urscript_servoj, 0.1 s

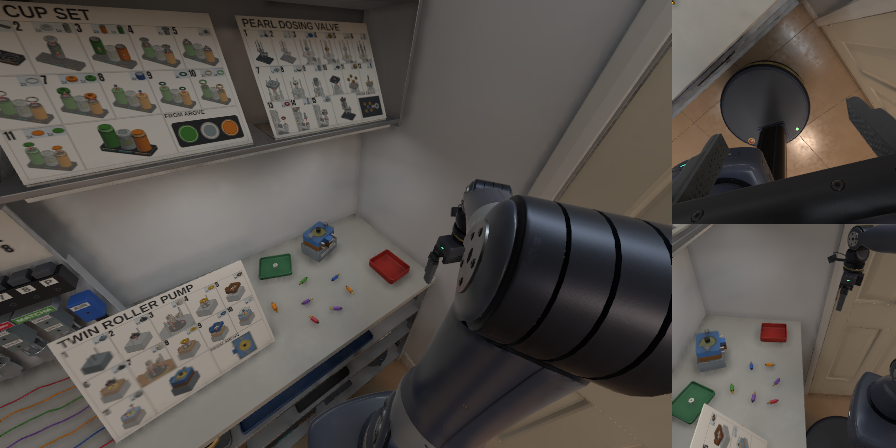R joints 40 10 95 0 75 -40, 328 -223 318, 0 0 -100, 0 -100 0, 110. Torso joints 586. Base. Camera 24 139 774, 77 -16 -62, -20 -98 0
servoj([0.6987, 0.1707, 1.6546, -0.0001, 1.3156, -0.6988])
rq_move(0)
set_torso([0.586])
set_base([0.000, 0.000, 0.0000])

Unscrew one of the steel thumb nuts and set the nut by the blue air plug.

servoj([0.6981, 0.1704, 1.6537, -0.0002, 1.3176, -0.6981])
set_base([0.017, -0.046, 0.0915])
